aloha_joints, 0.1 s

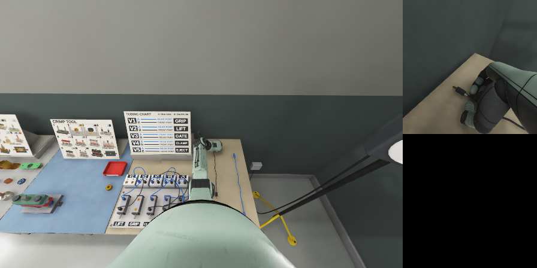R joints -1 29 51 -40 -60 104, 758 -96 -2, 37 6 -93, 15 -99 0, 9, tips 22 36 128, 23 77 131, 8 53 89, -13 49 80. Torso joints 705. Base. Head 0 49. Camera 108 0 903, 66 0 -75, 0 -100 0
[-0.017, 0.501, 0.889, -0.700, -1.043, 1.818, 0.08, 0.022, 0.036, 0.128, 0.023, 0.077, 0.131, 0.008, 0.053, 0.089, -0.013, 0.049, 0.080, 0.705, 0.000, 0.000, 0.000, 0.001, 0.851]

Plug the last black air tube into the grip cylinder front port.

[-0.017, 0.501, 0.883, -0.702, -1.039, 1.822, 0.08, 0.022, 0.036, 0.129, 0.023, 0.075, 0.130, 0.008, 0.053, 0.089, -0.013, 0.049, 0.079, 0.705, 0.000, 0.000, 0.000, 0.002, 0.852]
